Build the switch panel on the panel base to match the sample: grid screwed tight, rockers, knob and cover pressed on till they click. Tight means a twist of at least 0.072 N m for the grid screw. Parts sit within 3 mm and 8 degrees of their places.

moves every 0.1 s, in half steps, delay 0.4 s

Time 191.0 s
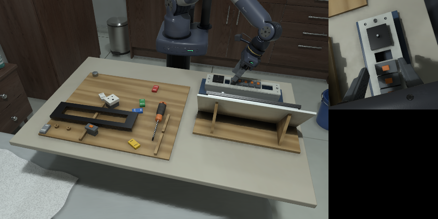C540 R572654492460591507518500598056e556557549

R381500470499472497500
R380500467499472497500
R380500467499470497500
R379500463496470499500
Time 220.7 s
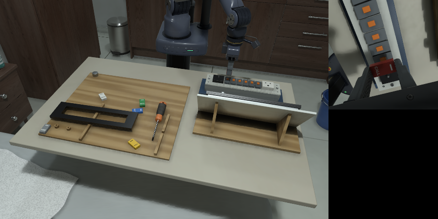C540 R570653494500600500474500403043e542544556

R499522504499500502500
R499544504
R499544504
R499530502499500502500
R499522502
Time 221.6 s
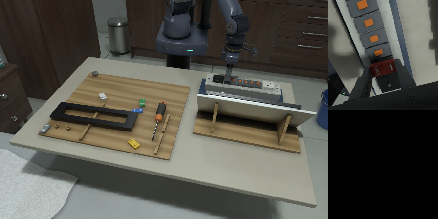C540 R569661495499600499474499403043e544547553

R497504503
R497500503502500501514
R497500503500500500510
hold
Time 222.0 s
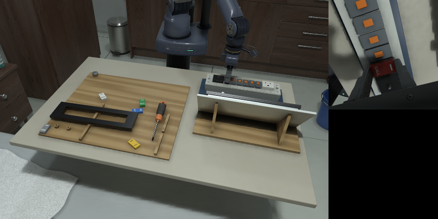C540 R570662495499600499474499403043e544548552

hold
hold
hold
R497466501500508500500
R494438500500520500500
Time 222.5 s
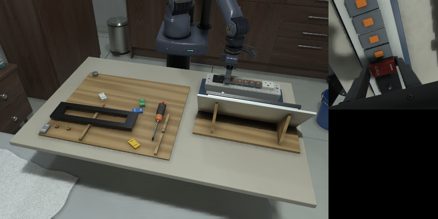C540 R569662495499600499474499403053e544548552

R476434495500544500500
R453452488500566500500
R428474480501576498500
R410490477499578497500
R403500474498578499500
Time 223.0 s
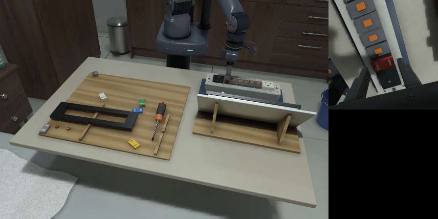C540 R569656495499600499468499405053e542545555

R403502474500578500500
R403502474500578500500
R400502475500578500500
R400502475500578500500
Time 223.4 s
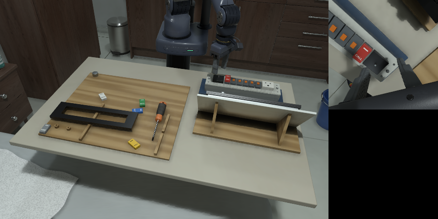C540 R555650491499600500424499435053e535542556

R403502474498578499500
R404502475497576501500
R403502474499576502500
R403502474500576500500
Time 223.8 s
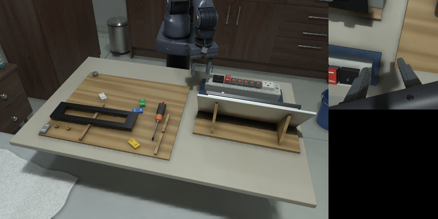C540 R534650485500600500401500488053e526543553

R404502475500576500500
R404502475500578500500
R404504475498578499500
R408508476498576499500
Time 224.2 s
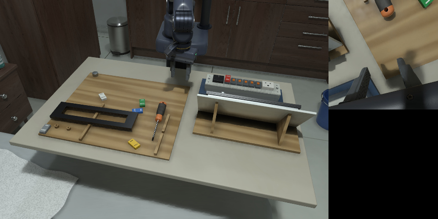C540 R513651479500600500410500544053e517546549

R414514479500574500500
R433532484499558502500
R452548490499536502500
R474550494500516500500
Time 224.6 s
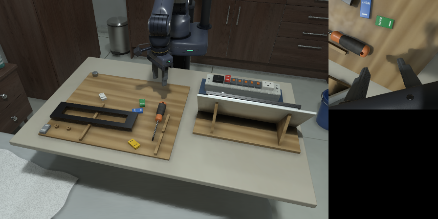C540 R493652473500600500449500586053e507550544

R488542497
R497524501
R499506502499500502500
R501498503
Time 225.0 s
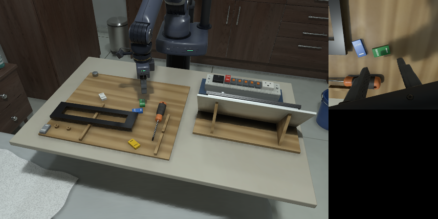C540 R478658469500600500490500600053e499558539

hold
R499502502
R499524502
R499546502
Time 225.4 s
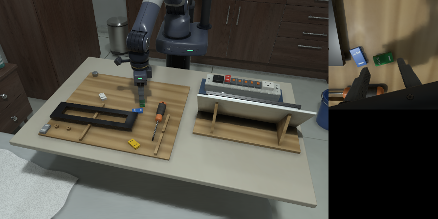C540 R476664469500600500492500600053e498561537

R499552502
R499542502498500499500
R499524502
R501508503
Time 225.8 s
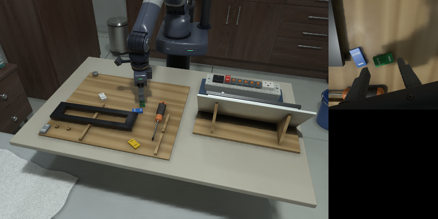C540 R477666469500600500492500600053e498562536

hold
R501498503500500500460
R499498502500500500460
R499498502500500500460
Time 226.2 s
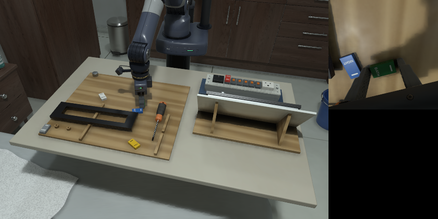C540 R476676469500600500492500600053e497566533

hold
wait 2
R500498500500500500460
R499498502500500500460
R501498503500500500490
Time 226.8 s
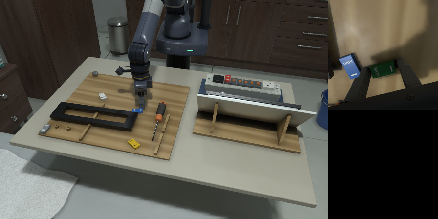C540 R476676469500600500492500600053e497566533

R499498502500500500490
R499498502500500500490
R499498502
hold
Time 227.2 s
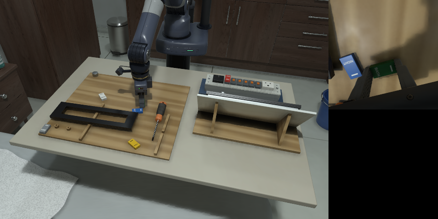C540 R476676469500600500492500600043e497566533

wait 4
R501498503
hold
hold
hold
R501468503500498500500
R502434501500492500500
R507408503500466500500
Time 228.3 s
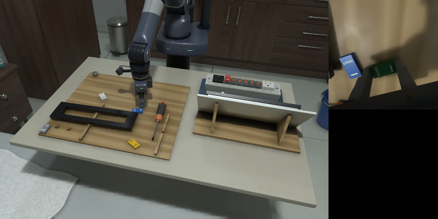C540 R477676469500600500492500600043e497566533

R517402505500440500500
R541412510500426500500
R563436514500424500500
R588462518500424500500
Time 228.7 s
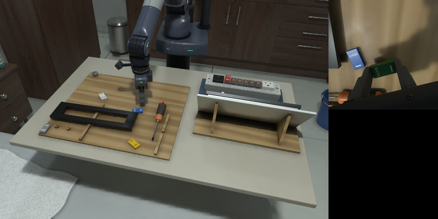C540 R477667469500600500487500599043e498563535

R606482521502424501500
R614492522502426501500
R618496523500428500500
R615496524500430500500
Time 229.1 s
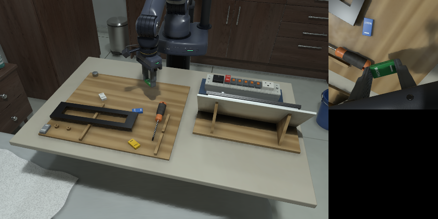C540 R487650471500600499437500578043e503553543

R615498524500430500500
R615498524500428500500
R613496524500428500500
R615496524501428498500
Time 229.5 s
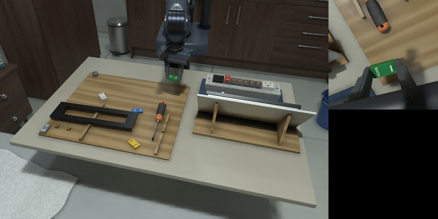C540 R515649476499600500404499527043e518546548

R618498523501428498500
R616498522502430501500
R613498524502430501500
R615498524500428500500
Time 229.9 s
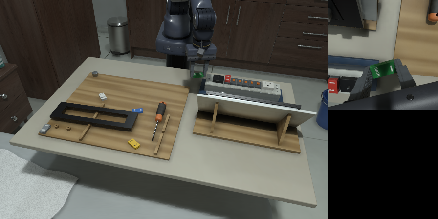C540 R537648480499600499402499479043e526545550

R615496524501428498500
R611500523501428498500
R601506521500434500500
R573518516500454500500
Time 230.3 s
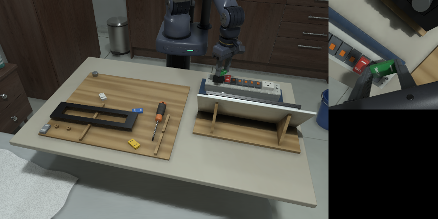C540 R563648485498600500427499432043e537546552

R538528508500478500500
R511520504
R501506503
hold
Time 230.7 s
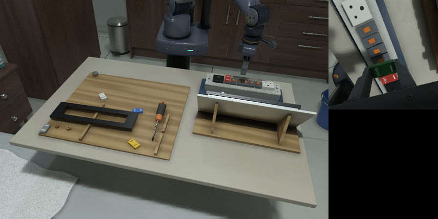C540 R586649489498600500469499405043e549549553

hold
hold
hold
R497498501
hold
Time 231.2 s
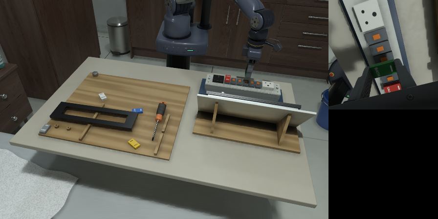C540 R589653490499600500474499403043e552551552

R497498501
R497498501
hold
R497502501
R497522501501500498500
R497540501
R497540501
R497528501
R497520501
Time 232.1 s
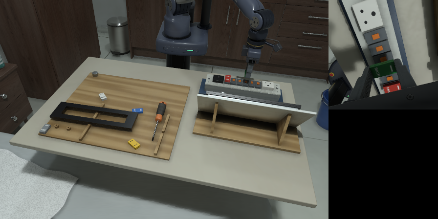C540 R588655490499600500474500403043e552552551

R499518502
R499514502
hold
R499514502500500500500
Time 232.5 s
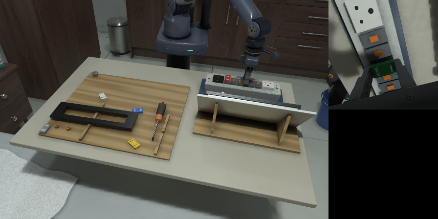C540 R588661489499600500474500403043e553555549

hold
hold
R499508502
R499504502
R497504503
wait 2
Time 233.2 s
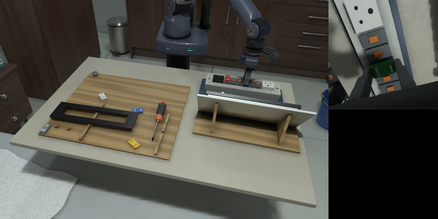C540 R588662489500600499474499403043e553555549

R497504501
R498504499
R500504500
hold
R501504503
hold
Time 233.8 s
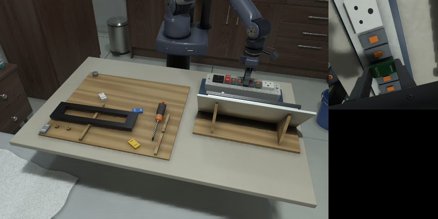C540 R588662489500600500474500403043e553555549

R500504504
R498504506
R496504505
hold
R495504502
hold
